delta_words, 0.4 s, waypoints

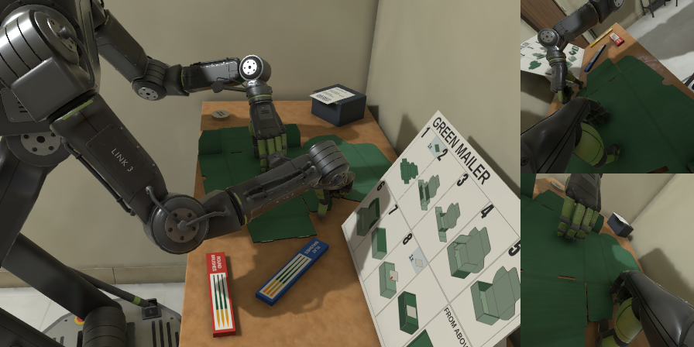R 154 621 881, 4 99 11, 31 -12 94, 31, tips 14 15 107, 16 78 108, 6 43 74, -10 40 66, -22 39 60. L 12 605 1050, 1 100 -1, -29 1 96, 52, tips 16 -18 123, 21 -86 126, 4 -84 125, -12 -85 121, -28 -87 109. Base. Camera 1422, 1 52 85, 100 -2 0

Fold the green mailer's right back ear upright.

R up 10 away 3 tipaway 0 close 1t503501500i500500500m500500500r500500500l500499499 L left 2 down 9 away 2 tipleft 1 open 22t499520500i500500500m500498501r500500500l500500500 B500500500
